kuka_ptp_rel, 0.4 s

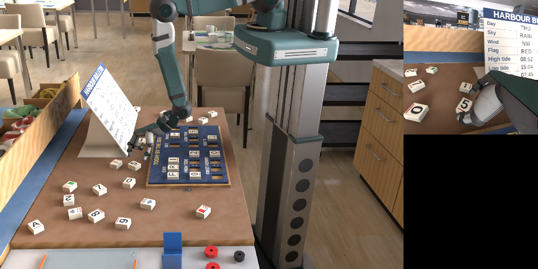R joints 6 90 105 -64 50, 517 -12 849, 40 42 -81, 72 -69 0, 31, tips 15 15 125, 15 78 125, 7 43 74. Torso joints 916. Base. Camera 635 1239 1540, -25 -86 -44, -96 27 2

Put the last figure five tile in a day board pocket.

PTP_REL {A1 -0.38, A2 2.53, A3 -4.45, A4 1.93, A5 0.24}
GRIP(31.1)
